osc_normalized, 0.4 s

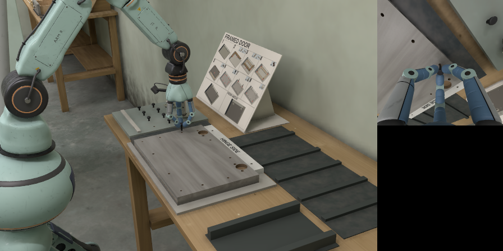R 449 12 55, 0 -1 -100, 97 26 0, 9, tips 0 -12 146, 11 6 146, -11 6 146. Base. Camera -71 -1340 699, 34 84 -41, 92 -40 -5

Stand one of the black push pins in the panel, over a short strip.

[-0.008, -0.002, -0.007, 0.000, 0.000, 0.000, 1.00, 0.000, 0.000, 0.000, 0.000, 0.000, 0.000, 0.000, 0.000, 0.000, 0.000, 0.000, 0.000]
